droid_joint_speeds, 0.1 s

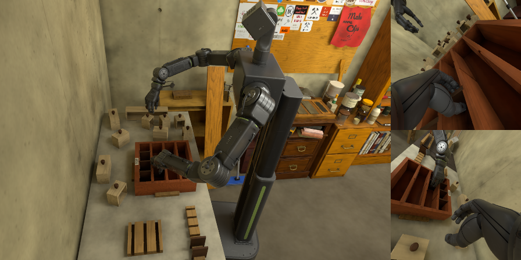R joints 61 50 -75 93 92 -51 -37, 526 -163 230, 0 0 -100, 36 93 1, 30, tips 13 18 105, 20 61 105, 5 61 105, -8 34 55, -18 33 50. L joints 36 44 -73 88 76 -31 -43, 458 128 65, 10 -3 -99, -32 94 -6, 23, tips 12 -20 105, 20 -54 106, 5 -56 105, -9 -36 49, -19 -35 44. Torso joints 942. Base. Camera 338 1079 1068, -3 -79 -61, -100 -2 9

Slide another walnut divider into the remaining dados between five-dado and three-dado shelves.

[0.00, 0.00, 0.00, 0.00, 0.00, 0.00, 0.00, 0.62, 0.000, 0.000, 0.000, 0.000, 0.000, 0.000, 0.000, 0.000, 0.000, 0.000, 0.000, 0.000, 0.000, 0.000, 0.000, 0.00, 0.00, 0.00, 0.00, 0.00, 0.00, 0.00, 0.67, 0.000, 0.000, 0.000, -0.002, 0.012, 0.004, 0.000, 0.000, 0.000, 0.000, 0.013, 0.018, 0.004, 0.007, 0.014, 0.000, 0.000, 0.000, 0.00]
